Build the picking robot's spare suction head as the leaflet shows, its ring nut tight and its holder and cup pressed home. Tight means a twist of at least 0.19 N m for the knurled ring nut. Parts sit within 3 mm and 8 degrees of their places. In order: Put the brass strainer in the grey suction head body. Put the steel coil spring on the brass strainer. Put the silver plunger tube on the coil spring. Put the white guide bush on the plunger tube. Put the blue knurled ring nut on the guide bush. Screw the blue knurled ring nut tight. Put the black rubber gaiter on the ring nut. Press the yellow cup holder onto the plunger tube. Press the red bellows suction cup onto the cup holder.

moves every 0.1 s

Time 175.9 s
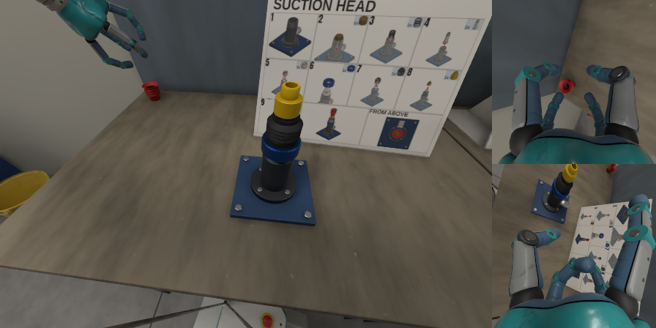C548 R565502296439570536551500586056t500465623i587500615m500534623r517500579e640457219 L431530372537574556580505441053t500533623i533500623m500467623r466500623e366474287 E516548

L465527534508493492500
L469530534507492492500
L478529529506493493500
L488525523505495495500
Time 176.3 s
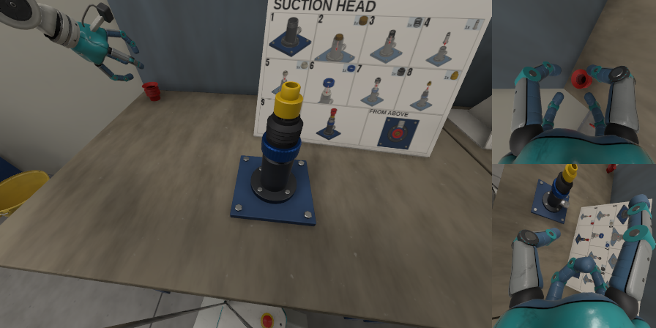C548 R565502296439571536551500586056t500465623i587500615m500534623r517500579e640457219 L418542386539563567586501450053t500533623i533500623m500467623r466500623e369484288 E516548

L495515512504497497500
L499505504
L500499500
hold
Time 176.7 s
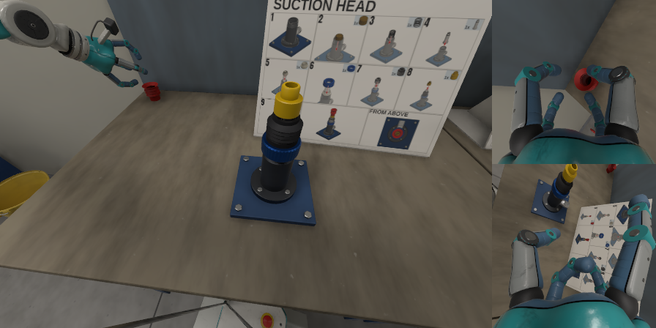C548 R565502296439571536551500586056t500465623i587500615m500534623r517500579e640457219 L417546390539560570588500452053t500533623i533500623m500467623r466500623e372488289 E516548

Lt500506500i510500500m500494500r509500500
Li520500501r508500502
Li520500501r516500496
Li520500499m500497500r518500493
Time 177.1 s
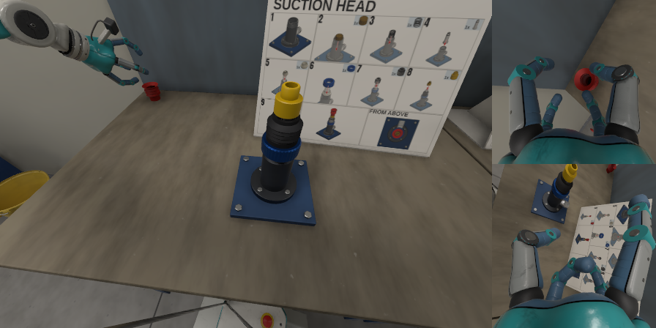C548 R565502296439571536551500586056t500465623i587500615m500534623r517500579e640457219 L417546390538560570588500452063t500539623i548500624m500462623r474500623e372488289 E516548

Li520500496r518500492
Li518500496r517500490
Li514500497r516500489
Li509500498r515500488
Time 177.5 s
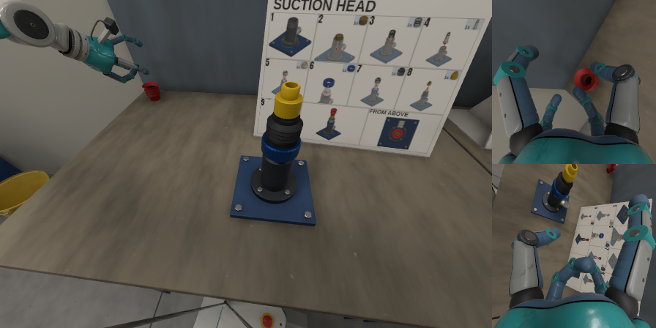C548 R565502296439571536551500586056t500465623i587500615m500534623r517500579e640457219 L417546390538560570588500452065t500539623i569500620m500461623r496500612e372488289 E516548

Li507500498r513500487
Lt500501501i506500499r512500487
Li506500499r511500486
Li505500499r509500485
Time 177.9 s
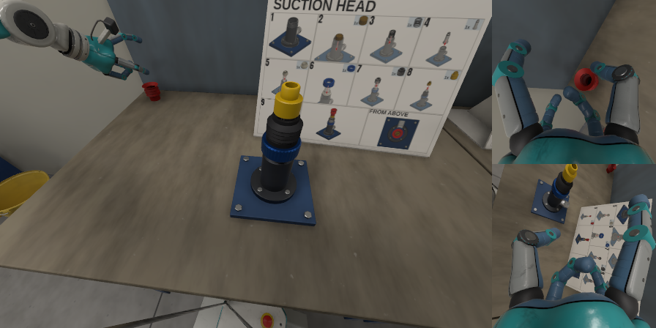C548 R565502296439571536551500586056t500465623i587500615m500534623r517500579e640457219 L417546390538560570588500452066t500540623i577500619m500461623r510500597e372488289 E516548

Li506500498r508500486
L500500500i503500499r504500493
L501510503i503500499r502500493
L503520506i502500499
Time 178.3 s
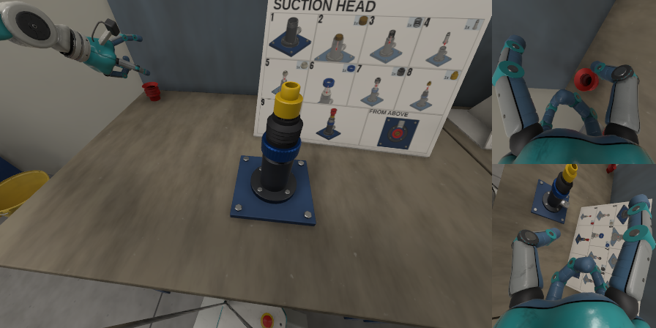C548 R565502296439570536551500586056t500465623i587500615m500534623r517500579e640457219 L417547390538560570588500452066t500540624i582500617m500461623r517500585e373489290 E516548

L504527508i502500499
L503527509i502500499r500500496
L503525507i502500499
L502520504
